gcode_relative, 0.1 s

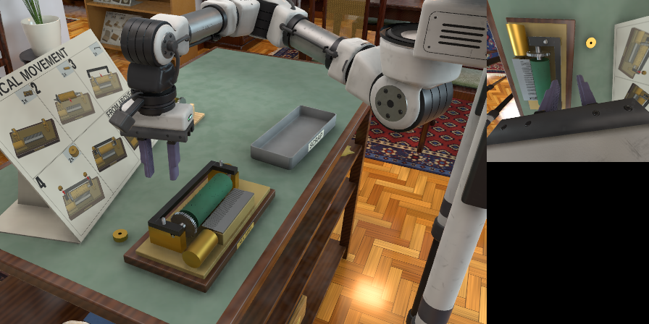R 593 243 970, 1 0 -100, 96 27 1, 34. Base. Camera 172 767 1391, 38 -76 -52, -89 -45 0

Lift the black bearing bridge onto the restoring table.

G91 G1 X-5.9 Y-6.3 Z-0.1 A0.0 B0.0 C-3.8 S33.7
